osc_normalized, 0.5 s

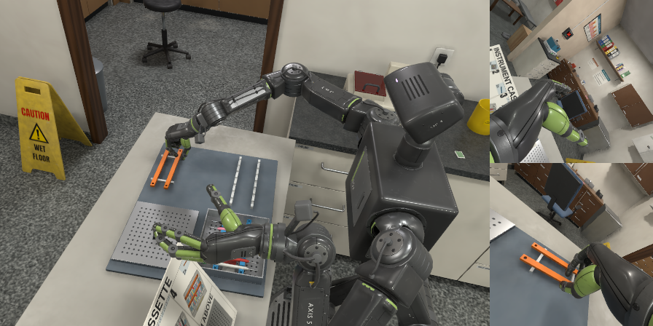R 656 -212 962, 11 1 -99, 99 1 11, 4, tips 19 21 125, 20 43 118, 6 36 72, -9 33 67, -19 34 62. L 470 302 1334, 83 -56 3, -56 -82 10, 96, tips 15 12 123, 21 -106 124, 4 -106 125, -13 -107 122, -28 -104 102. Base. Camera 355 696 1839, 5 -72 -69, -98 -15 9

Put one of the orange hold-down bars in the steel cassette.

[0.029, -0.022, -0.005, 0.000, 0.000, 0.000, 0.91, 0.000, 0.000, 0.000, 0.000, 0.000, 0.000, 0.000, 0.000, 0.000, 0.000, 0.000, 0.000, 0.000, 0.000, 0.000, 0.000, 0.000, 0.000, 0.000, 0.000, 0.000, -1.00, 0.000, 0.000, 0.000, 0.000, 0.000, 0.000, 0.000, 0.000, 0.000, 0.000, 0.000, 0.000, 0.000, 0.000, 0.000, 0.000, 0.000, 0.000]
